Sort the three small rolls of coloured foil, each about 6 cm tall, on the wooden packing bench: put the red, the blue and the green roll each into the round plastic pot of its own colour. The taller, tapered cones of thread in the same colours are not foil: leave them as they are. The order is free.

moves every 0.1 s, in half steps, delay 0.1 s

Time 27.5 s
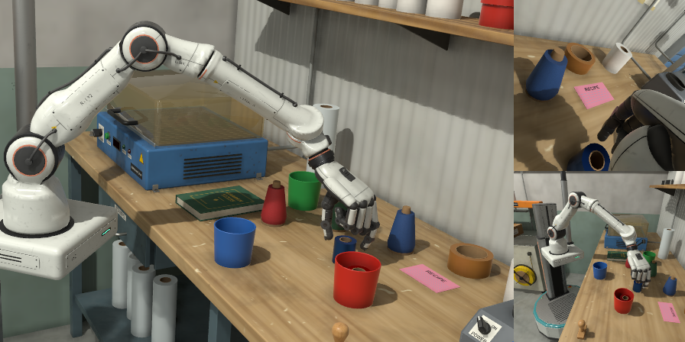C518 R566662626499600503588502453046t521520676i521612678m509561605r486557594l470555585e442555626

hold
hold
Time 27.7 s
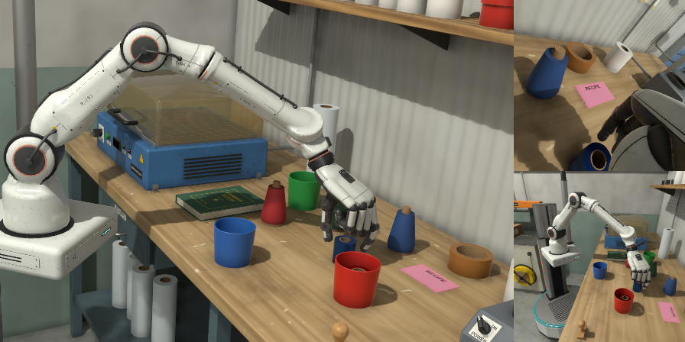C518 R566663626499600503588502453046t521520676i521612678m509561605r486557594l470555585e442556626

Rt500505500i500495500
hold
Rt500505500i500495500
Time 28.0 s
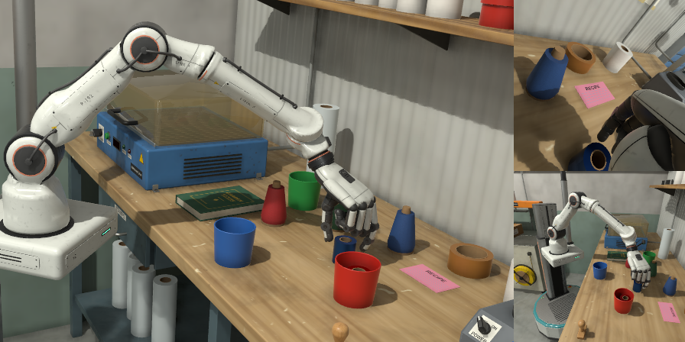C518 R566663626499600503588502453040t521524676i521609678m509561605r486557594l470555585e442556626

Rt500504500i500495500
Rt500504500i500495500
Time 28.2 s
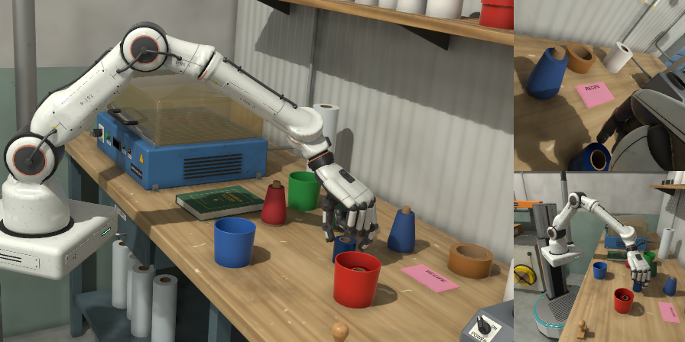C518 R566663626499600503588502453038t521525676i521607678m509561605r486557594l470555585e442556626

Rt500504500i500496500
Rt500504500i500496500
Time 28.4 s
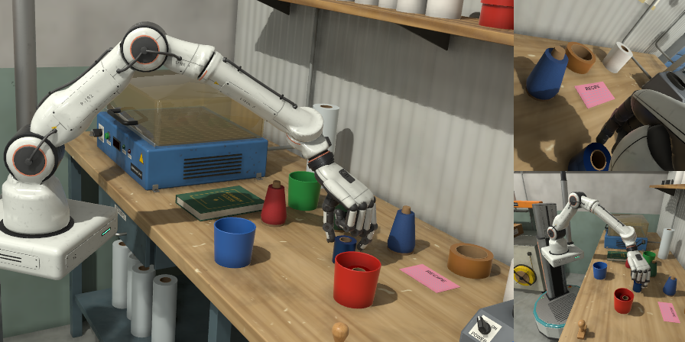C518 R566663626499600503588502453034t521528677i521604678m509561605r486557594l470555585e442556626

Rt500505500i500496500
Rt500499500i500495500
Rt501504499l500500499
